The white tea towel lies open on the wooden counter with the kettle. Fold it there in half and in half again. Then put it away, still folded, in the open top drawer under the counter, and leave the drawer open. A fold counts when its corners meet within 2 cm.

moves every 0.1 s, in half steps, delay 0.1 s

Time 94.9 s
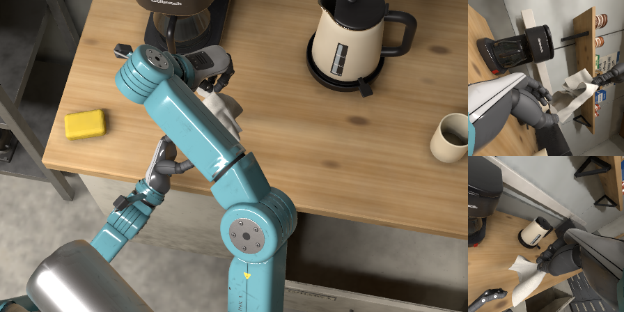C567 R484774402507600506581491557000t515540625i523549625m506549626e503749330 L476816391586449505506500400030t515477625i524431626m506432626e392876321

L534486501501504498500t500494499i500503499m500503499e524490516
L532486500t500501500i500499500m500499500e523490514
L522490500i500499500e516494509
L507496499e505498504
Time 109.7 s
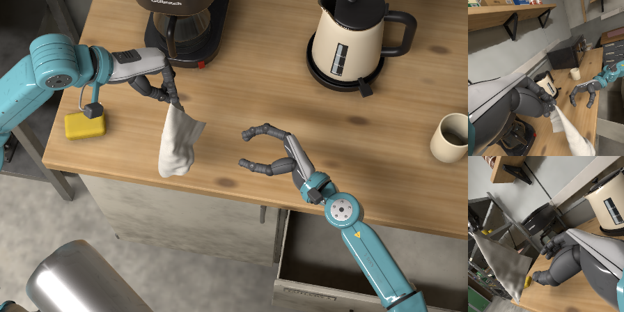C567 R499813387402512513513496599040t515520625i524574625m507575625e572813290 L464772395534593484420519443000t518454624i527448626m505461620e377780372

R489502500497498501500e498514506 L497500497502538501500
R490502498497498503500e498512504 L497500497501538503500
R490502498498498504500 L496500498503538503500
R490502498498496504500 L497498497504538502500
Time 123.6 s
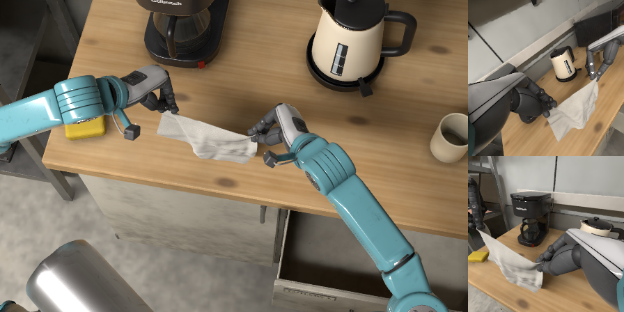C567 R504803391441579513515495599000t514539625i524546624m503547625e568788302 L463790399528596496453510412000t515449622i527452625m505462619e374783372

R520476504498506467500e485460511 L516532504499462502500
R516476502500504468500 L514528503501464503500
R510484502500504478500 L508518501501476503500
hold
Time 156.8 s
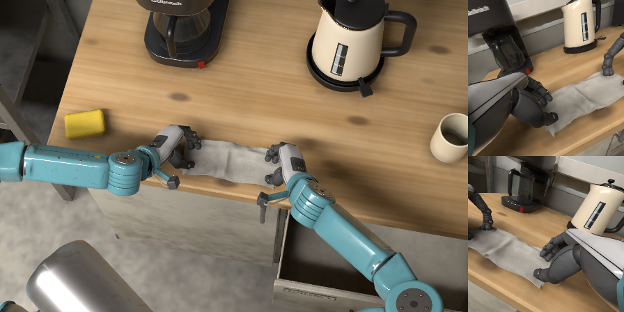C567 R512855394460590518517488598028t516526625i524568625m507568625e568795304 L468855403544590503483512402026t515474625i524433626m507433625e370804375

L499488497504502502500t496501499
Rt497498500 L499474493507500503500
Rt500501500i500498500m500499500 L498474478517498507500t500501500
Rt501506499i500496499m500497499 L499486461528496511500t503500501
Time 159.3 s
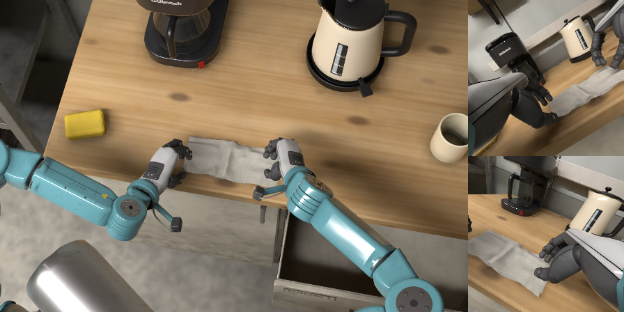C567 R510848394464592517517489598025t515526625i524566625m507567625e567792305 L463847393531589534483541410026t515474624i524433626m507433625e377799375

R441472517484502465500 L429472536500530496500e367476471
R440472519483502463500t500498500 L424476538500534496500e364482457
R440472519482502465500 L423480540501536498500
R443476518483502467500 L428480539501534498500
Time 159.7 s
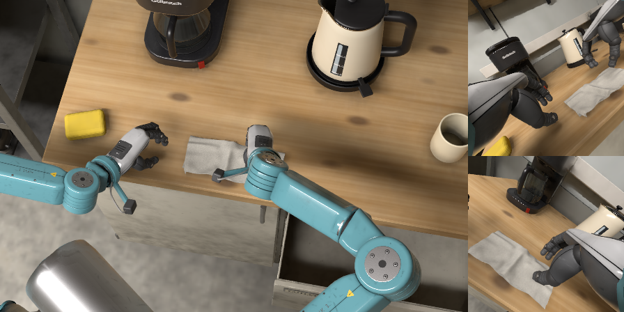C567 R499843397487599506517496599038t515520625i524573625m507573625e556779320 L449841400540588526464541416026t515474624i524433626m507433625e352794370

R463486511489502478500 L455486525500522496500
L484494508
hold
hold
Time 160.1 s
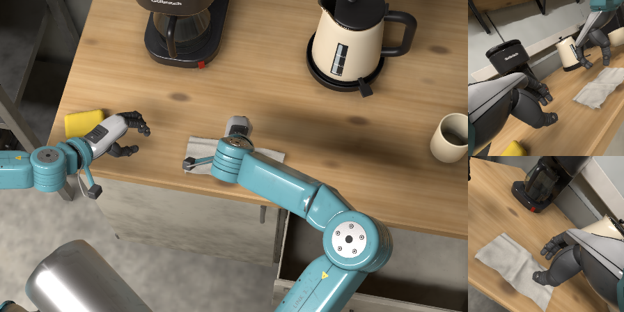C567 R493840399500600500518500598038t515520625i524573625m507573625e543772329 L441839404545587521455542422026t515474624i524433626m507433625e338794362

hold
R499528497503500499500t500503500i500499500
R502556494504500500500t500507499i500497500m500498500
R502564494504500500500t500502500i500499500m500499500
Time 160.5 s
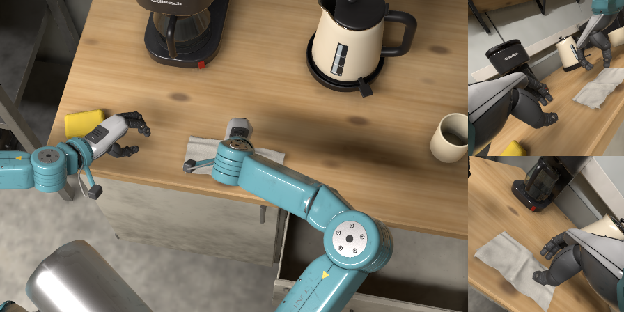C567 R493844399501600501518499598036t515522625i524573625m507573625e544773329 L441839404545587521455542421026t515474624i524433626m507433625e338794362

R502554496504500500500t500505499i500498499m500497499
R501542498t500499500i500499500m500499500
R501534498
R500520500
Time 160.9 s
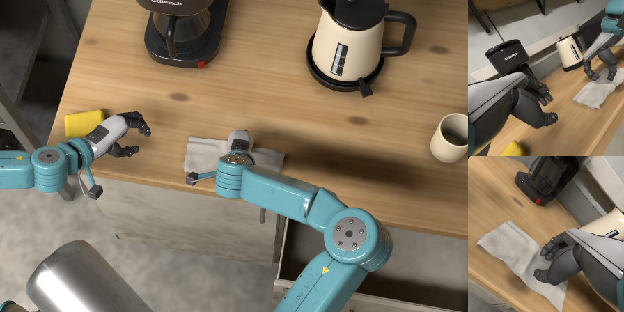C567 R494854398501600503518496598031t515525624i524571625m507571625e544779332 L441839404545587521455542421026t515474624i524433626m507433625e338794362

hold
hold
hold
R513502499500514500500t500498501 L510500498498512504500
R529502499500530500500 L518500494496524505500
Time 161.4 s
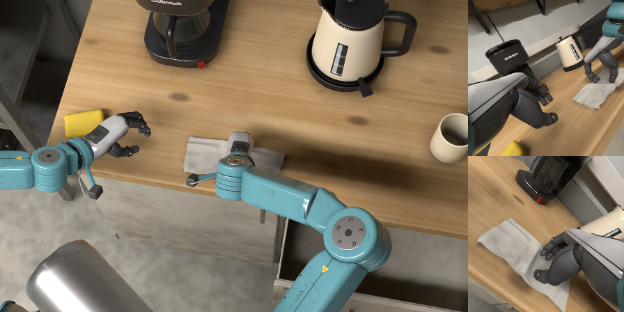C567 R494856398501600503518497598031t515524624i524570625m507571625e544780332 L441839404545587521455542421026t515474624i524433626m507433625e338794362

R535502499500540500500t500498501 L522500494496530505500
R535504499500540500500t500499500 L523500492497530503500
R535504499501540498500e489494506 L523500492497530503500e528450505
R536504497501540498500 L525500493494530504500e544430503
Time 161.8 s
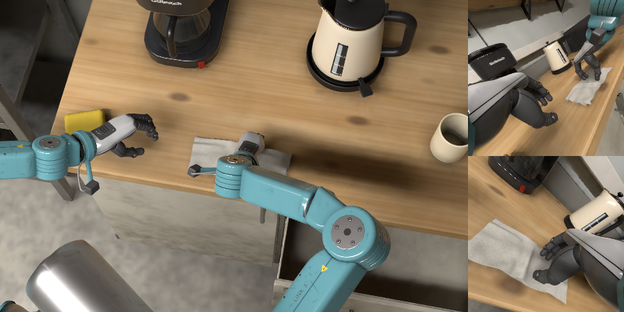C567 R500856398501600503541497591033t516522625i524570625m507571625e544780333 L445839402545589510439539431026t515474624i524433626m507433625e340788363

R536504497500540500500 L525498493494530504500
R536504497500540500500 L522498494496528505500
R536504497499540497500t499501500
R536504496499540497500 L504498502500506500500
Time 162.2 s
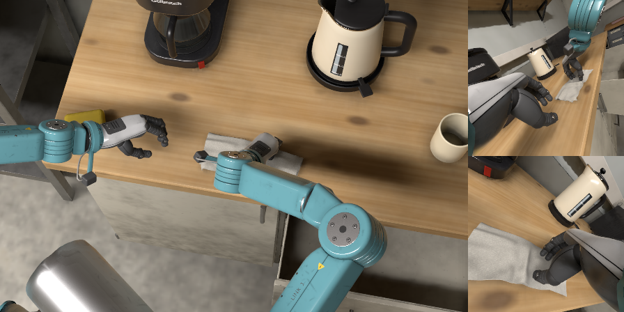C567 R507856398501600503565497576034t516522625i524570625m507571625e542780334 L450839400543590498425535444026t515474624i524433626m507433625e351773363

R535504495500540500500
R534504492500540500500
R536504491501540498500t499501500
R534502490499540497500
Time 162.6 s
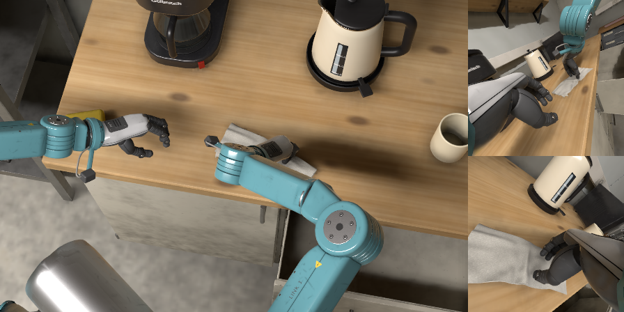C567 R514856397502600502584497555033t515523624i524570625m507571625e541781335 L450839400543590496423535446026t515474624i524433626m507433625e354771363

R533504488498540499500 L500502500
R534504486500540500500
R535502484500540500500
R534502486498540499500
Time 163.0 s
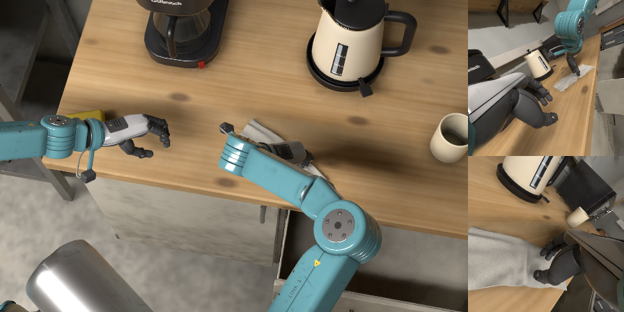C567 R521856394503600502596497529033t515523624i524570625m507571625e541782336 L450839400543590496423535446026t515474624i524433626m507433625e353771363

R534504486498540499500e496504505
R534504486499540497500e497502503
R534502486501540498500
R531500487500538500500t501501500
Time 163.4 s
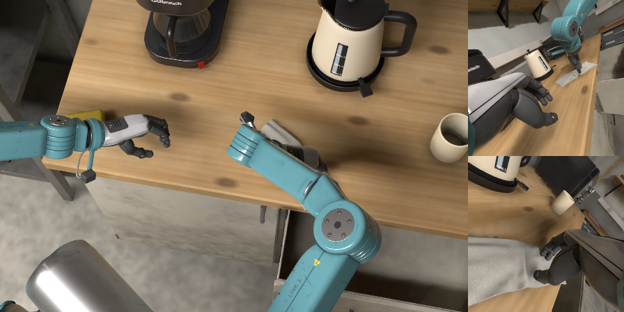C567 R528856392503600501600497501033t514523624i524570625m507571625e541783336 L450839400543590496423535446026t515474624i524433626m507433625e353771363

R522488489498524499500
R510472496498512499500
R503460499t500499500
R500460500t500499500
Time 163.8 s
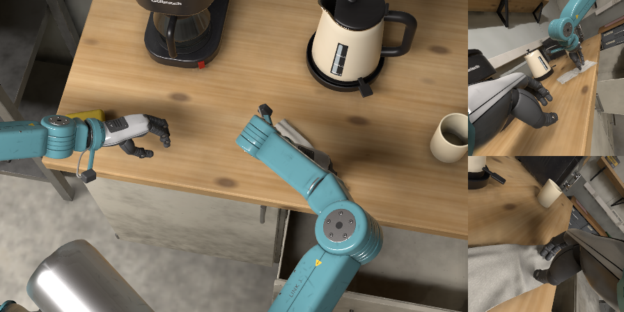C567 R532853390503600499598497483032t515524624i524570625m507571625e541783336 L450839400543590496423535446026t515474624i524433626m507433625e353771363

R500474500
L500500500
hold
hold
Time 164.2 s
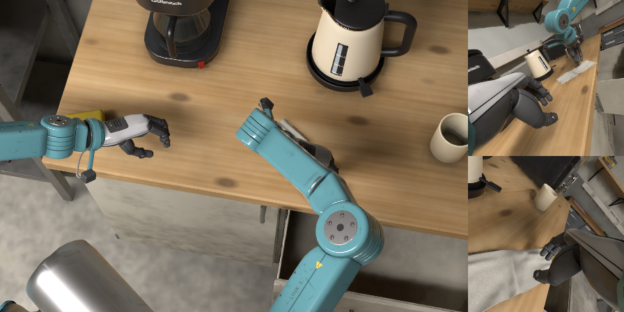C567 R532848390503600499598497482033t515523624i524570625m507571625e541780335 L450839400543590496423535446026t515474624i524433626m507433625e353771363

R500502500500484500500
R499504502499468502500
R497504501499460502500
R497504501499460502500
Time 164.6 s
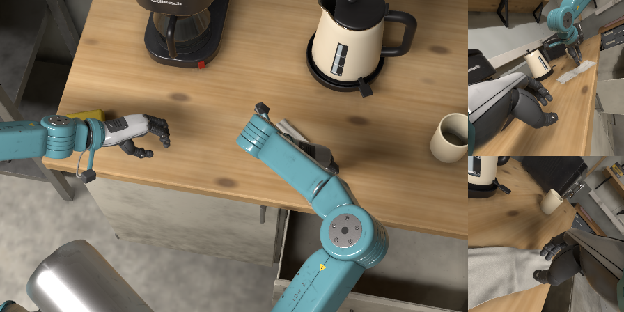C567 R532848390503600500600497497033t515523624i524570625m507571625e543780333 L450839400543590496423535446026t515474624i524433626m507433625e353771363

R497504501499462502500
R497504501500462504500
R497502501500462504500
R500502500499462502500e521496476
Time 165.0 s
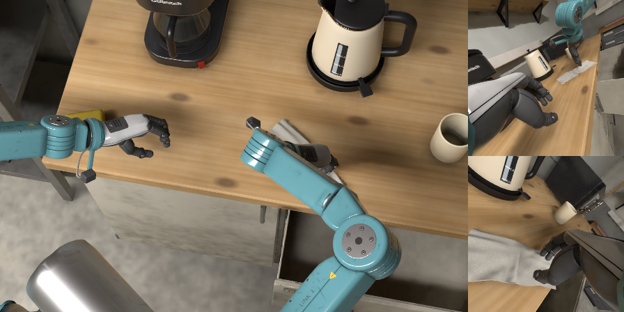C567 R532849390501600500597499525033t515523624i524570625m507571625e548779329 L450839400543590496423535446026t515474624i524433626m507433625e353771363

R500504500499460502500
R499504502499460502500
R499504502498462504500
R497506501498464504500
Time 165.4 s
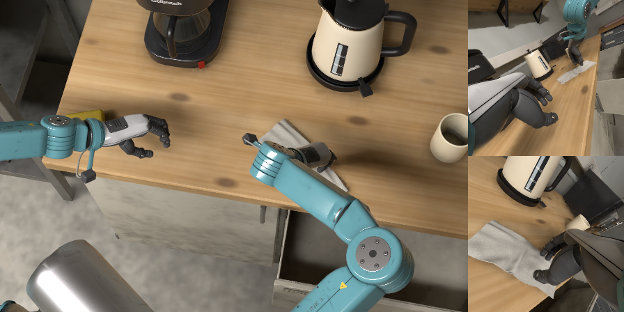C567 R531850390500600499586500551033t515523624i524570625m507571625e553779323 L450839400543590496423535446026t515474624i524433626m507433625e353771363

R498514499501476503500
R500524500502490501500
R500532500
R499530502e506526507
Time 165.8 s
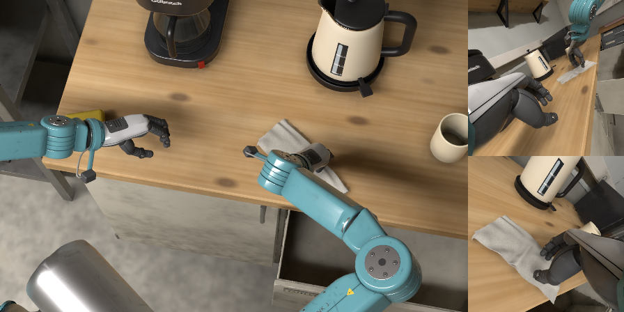C567 R531853390499600499577501563033t515523624i524570625m507571625e556781320 L450839400543590496423535446026t515474624i524433626m507433625e353771363

R500518500500500500500e507522503
hold
hold
R500504500m500499500
hold
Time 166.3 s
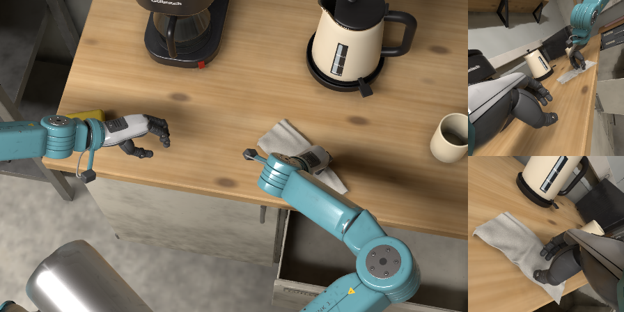C567 R531856390499600499577501563033t515523624i524570625m507571625e557785321 L450839400543590496423535446026t515474624i524433626m507433625e353771363

R501504498500508500500
R502504494500522500500
R504504491500534500500m500500501
R502504490498538499500
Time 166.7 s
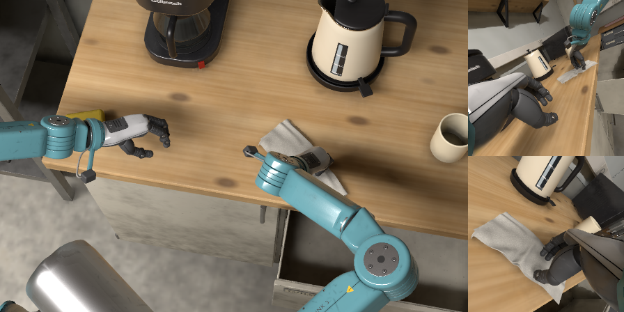C567 R531856390499600500583501556032t515523624i524570625m507570625e556785322 L450839400543590496423535446026t515474624i524433626m507433625e353771363

R502504490498538499500
R502504490500538500500
R503504488500540500500
R503504488499540502500m499501500
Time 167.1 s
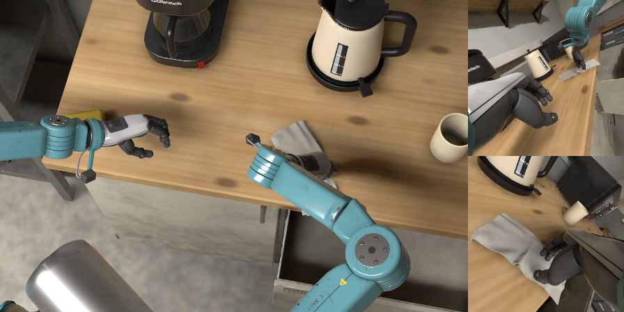C567 R532856388499600501595501531032t515523624i524570625m507570625e553785326 L450839400543590496423535446026t515474624i524433626m507433625e353771363

R504504491497538501500
R504504491498538499500
R502504490500538500500m500501500
R502504490500538500500i500501500m500501500
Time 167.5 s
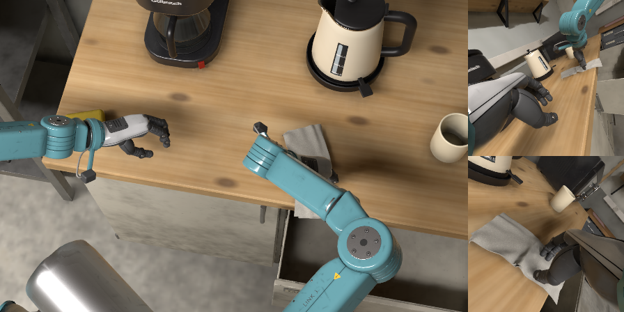C567 R532856386499600500600501504032t515523624i524570625m506570625e550786329 L450839400543590496423535446026t515474624i524433626m507433625e353771363

R502504490500534500500
R502504494498524499500
R502496496498514499500t500501500i500501501
R501480498
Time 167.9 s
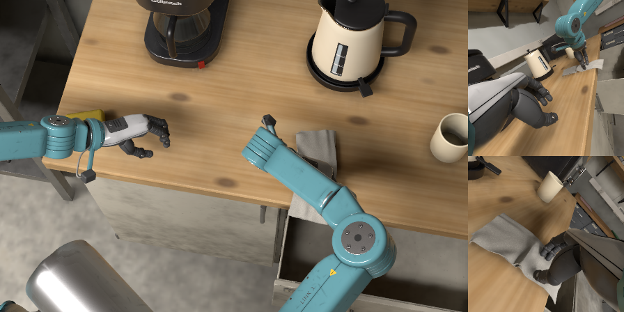C567 R533856385499600501599501484032t515523624i524570625m506570625e548787331 L450839400543590496423535446026t515474624i524433626m507433625e353771363

R500464500
R500456500e499476493
R501466498t500499500i500499499e498478495
R500482500
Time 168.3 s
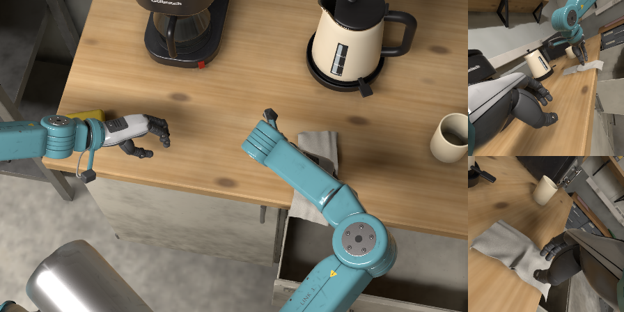C567 R533849384499600501598501483032t515524624i524571626m506571625e548784331 L450839400543590496423535446026t515474624i524433626m507433625e353771363

hold
hold
hold
R500496500 L500494500
R501482498502500501500e504500495 L501480498e508474492
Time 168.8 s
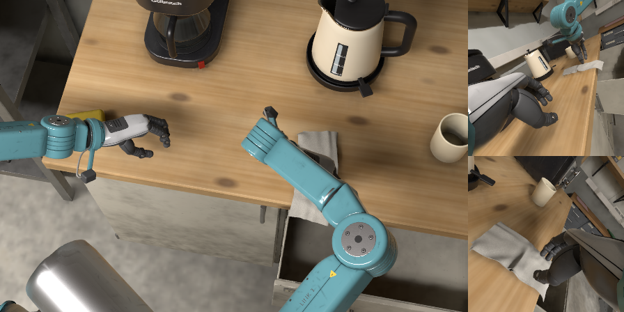C567 R533848384499600500598501483033t515523624i524570625m506571625e547782330 L450839400543590496423535446026t515474624i524433626m507433625e353771363

R499462497e506494492 L499464497e510456487
R499448497e504486491 L499448497e511442483
R501446498e499478493 L499446497e514440482
R502458501e496476494 L500456500e512452487
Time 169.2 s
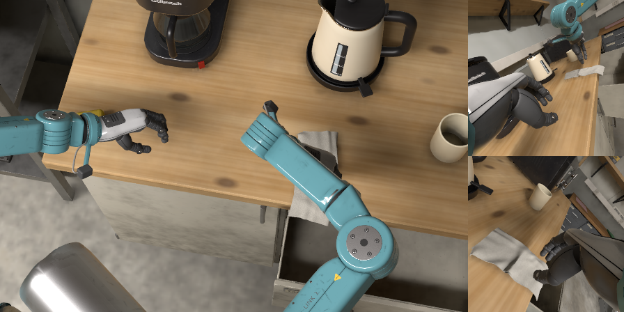C567 R533839384498600501598502483033t515523624i524570625m506571625e548781329 L450830400543590497423535446026t515474624i524433626m507433625e355763360

R500466500e495476496 L502464501e510458491
R500464500e493474495 L499464502e509458493
R500462500e493472495 L499462502e509458493
R501470503e493476497 L502470501e505468498
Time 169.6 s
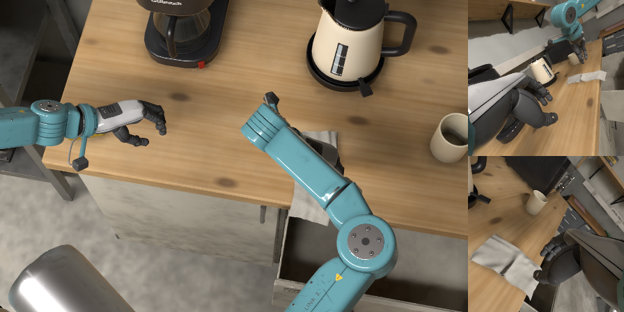C567 R533830384498600501598502483033t515523624i524570625m506571625e547775327 L450822400543590496423535446026t515474624i524433626m507433625e357753358

Re494490500 L501486503e502484501
Le499498502
hold
R500498500500500500500
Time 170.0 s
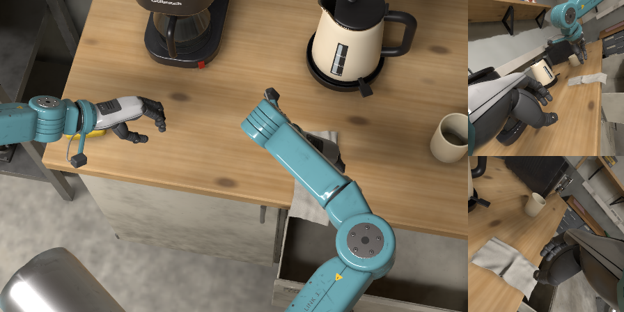C567 R533828384498600501598502483033t515523624i524570625m506571625e546772327 L450819400543590496423534446026t515474624i524433626m507433625e358749358

hold
hold
hold
R497504501501502503500
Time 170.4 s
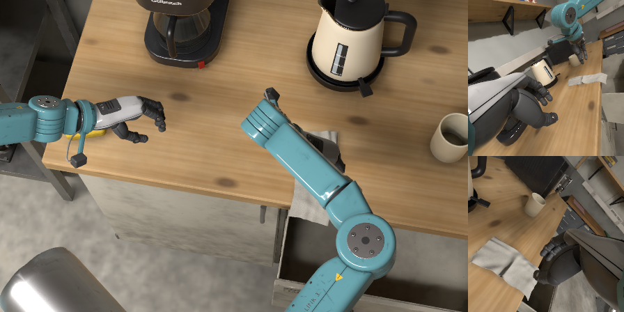C567 R533828384498600501598502483033t515523624i524570625m506571625e546772327 L450819400543590496423535446026t515474624i524433626m507433625e358749358

R491512501504504510500
R481524499509510521500
R470536499514516529500
R460542497517522537500
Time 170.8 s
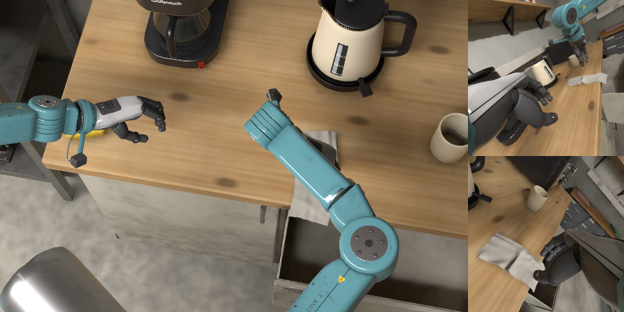C567 R530831385488599506597512478033t515523624i524570625m506571625e548774326 L450819400543590496423535446026t515474624i524433626m507433625e358749358

R450544495518530546500
R442540493519540558500
R436532493519550564500e536534461
R432524491516560571500e535534456
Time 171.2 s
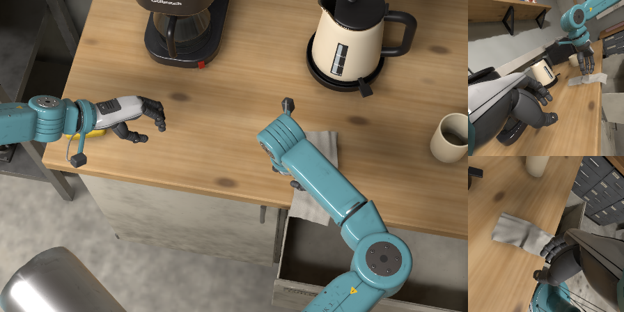C567 R517840384459587525578548460033t515523624i524570625m506571625e553781322 L450819400543590496423535446026t515474624i524433626m507433625e358749358

R433516490510570576500
R442512489504576575500
R453506487497580576500
R462500487490584578500
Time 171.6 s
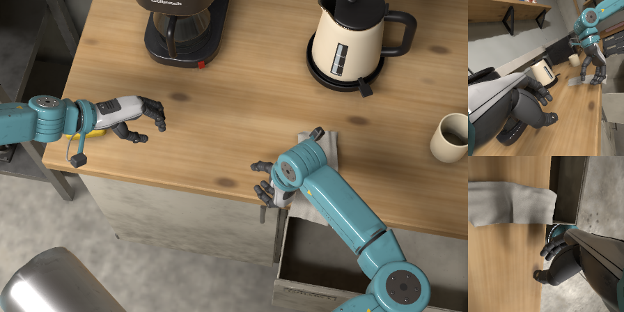C567 R504842383441558557517577439033t515523624i524570625m506571625e560789312 L450819400543590496423535446026t515474624i524433626m507433625e358749358

R475490487482586579500
R487482488476590583500 L500500500
R505476489471592585500
R520472489467592586500
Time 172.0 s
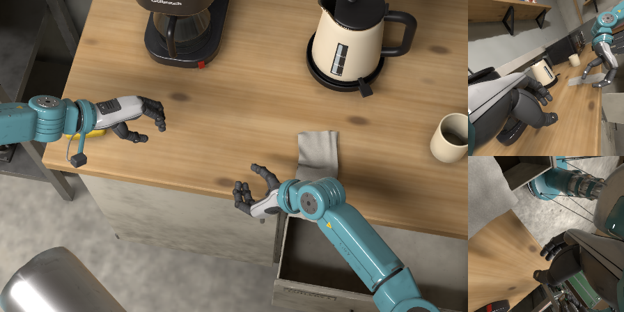C567 R500839382460538583437554445033t515523624i524570625m506571625e566796297 L450819400543590496423535446026t515474624i524433626m507433625e358749358

R535470488464590587500
R547472487464586587500
R558476485465584585500e511490427
R565478484468582584500
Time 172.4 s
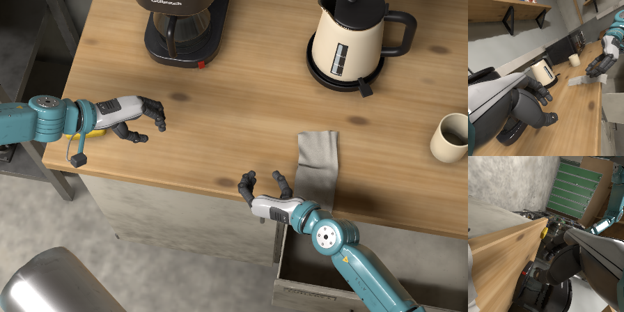C567 R509833380492547588400492495033t515523624i524570625m506571625e571795281 L450819400543590496423535446026t515474624i524433626m507433625e358749358

R569482481471578581500
R570484477474572574500
R569488474481568568500
R567490474486564561500
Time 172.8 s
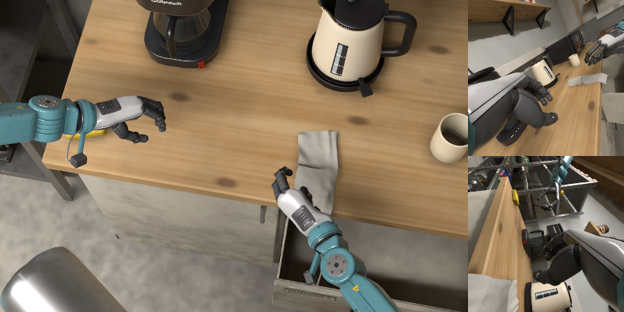C567 R525830375506565576432447551033t515523624i524570625m506571625e572791268 L450819400543590496423535446026t515474624i524433626m507433625e358749358

R564494470489558554500
R558496470491552548500
R552498469494548541500
R544498473496540531500
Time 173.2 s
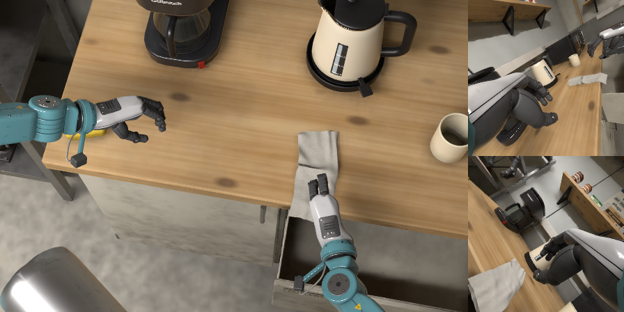C567 R537829368509574567482435574033t515523624i524570625m506571625e571783260 L450819400543590496423535446026t515474624i524433626m507433625e358749358

R536498476496532524500e496474490
R529498482499526519500e498476495
R518500488499518513500e499486497
R509500493500510506500e498496499
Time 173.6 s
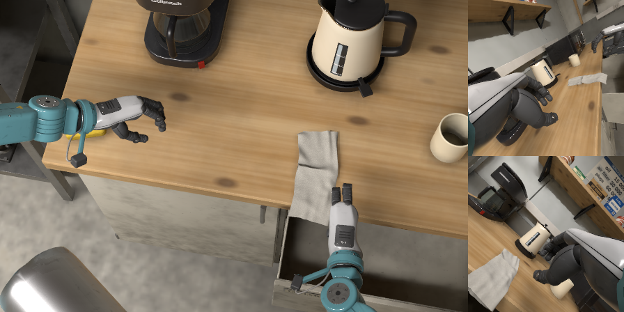C567 R545829363511576564510436576033t515523624i524570625m506571625e571777258 L450819400543590496423535446026t515474624i524433626m507433625e358749358

Re500496500
hold
hold
hold
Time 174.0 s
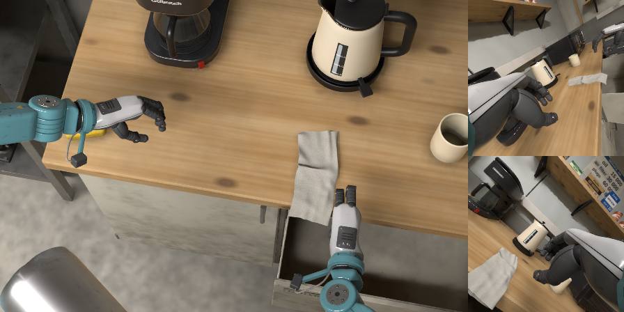C567 R545829363511577563514436576033t515523624i524570625m506571625e571776258 L450819400543590496423535446026t515474624i524433626m507433625e358749358

R498506499503500499500t500499500i500501500
R483530493512502496500t500494500i500507500m501506500
R466556488522504494500t500493500
R456568486528506494500t500495500
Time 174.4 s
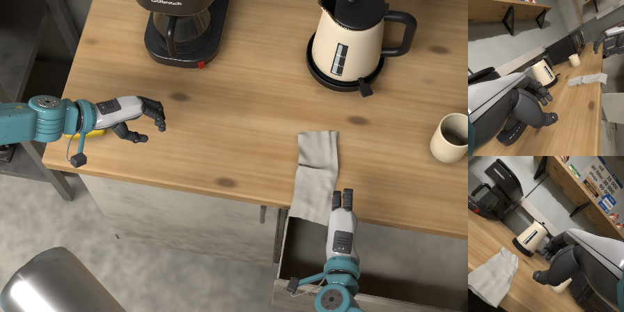C567 R543833362513573567513431572039t515520624i524574625m506574625e571779259 L450819400543590496423535446026t515474624i524433626m507433625e358749358

R456570486528506494500m500502500
R463568491524504495500
R471562497521504496500
R481558505517502496500
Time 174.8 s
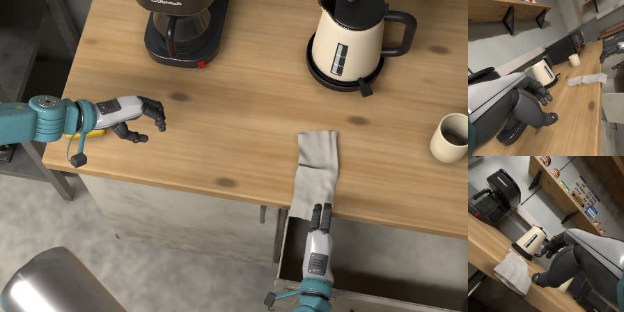C567 R535847360518558579513419557046t515517624i524577625m507577625e570799265 L450819400543590496423535446026t515474624i524433626m507433625e358749358

R484556508514500497500
R487554510512500496500
R488550508512500496500
R493532506
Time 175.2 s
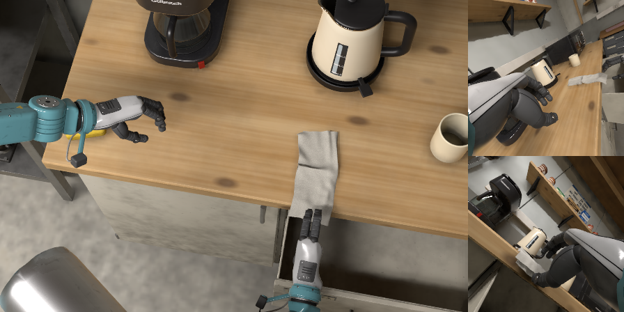C567 R532858362520549585511413548046t515517624i524577625m507577625e566814269 L450819400543590496423535446026t515474624i524433626m507433625e358749358

hold
R500502500500500500500
R500500500
hold
R502500505t500495500i500505500m500505500
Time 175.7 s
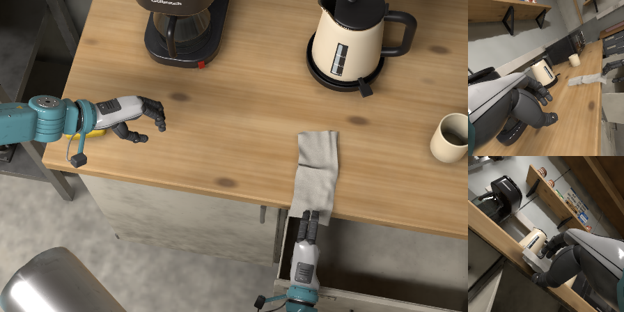C567 R531860363520547586510411545046t515517624i524577625m507577625e564819270 L450819400543590496423535446026t515474624i524433626m507433625e358749358

R503502514
R503502523
R507502531
R507500535
